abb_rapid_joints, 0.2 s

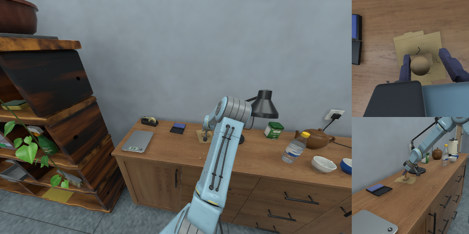R joints 72 39 20 101 -5 8 -19, 430 -514 876, 47 -38 -79, -63 -77 0, 54. Torso joints 432. Base. Camera 9 127 1443, 65 -55 -52, -64 -77 0
MoveAbsJ [71.7,38.6,20.4,100.9,-5.3,7.6,-18.9], vmax, fine, tool0;
g_MoveTo 54.3;
Set_torso [432.0];
Set_base [0.0,0.0,0.0];

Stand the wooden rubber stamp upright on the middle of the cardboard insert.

MoveAbsJ [71.1,38.1,20.1,101.2,-5.1,7.7,-18.6], vmax, fine, tool0;
g_MoveTo 65.3;
Set_base [-0.2,-0.1,0.0];
